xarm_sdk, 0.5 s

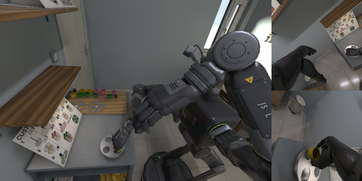R 516 44 89, 29 -18 -94, 54 84 0, 28, tips 15 17 124, 15 76 126, 6 44 63, -11 42 56, -22 42 51. L 421 246 529, 0 0 -100, -100 0 0, 96, tips 15 12 123, 21 -106 124, 4 -106 125, -13 -107 122, -28 -104 102. Base. Camera 540 466 783, -18 -81 -56, -98 16 9
right.set_servo_cartesian([516.2, 43.7, 88.5, 179.8, 20.2, 147.2])
right.set_gripper_position(248)
right.move_thumb(15.2, 17.3, 124.2)
right.move_index(15.0, 76.1, 125.8)
right.move_middle(6.2, 44.4, 63.0)
right.move_ring(-10.5, 42.1, 56.1)
right.move_little(-22.0, 42.0, 51.0)
left.set_servo_cartesian([420.9, 245.9, 528.5, 180.0, 0.0, -90.1])
left.set_gripper_position(850)
left.move_thumb(15.0, 12.0, 123.1)
left.move_index(21.1, -105.7, 124.2)
left.move_middle(4.0, -106.2, 125.3)
left.move_ring(-12.5, -106.9, 121.5)
left.move_little(-28.1, -104.4, 102.2)
base.move(0.0, 0.0, 0.0)

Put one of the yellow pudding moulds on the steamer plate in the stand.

right.set_servo_cartesian([514.7, 41.3, 88.3, 179.8, 20.2, 147.3])
right.set_gripper_position(114)
right.move_thumb(15.4, 27.5, 123.0)
right.move_index(16.0, 65.5, 124.4)
right.move_middle(6.2, 44.5, 63.0)
right.move_ring(-10.7, 42.3, 55.9)
right.move_little(-21.6, 42.1, 50.9)
left.set_servo_cartesian([421.0, 246.1, 528.4, 179.9, 0.0, -90.1])
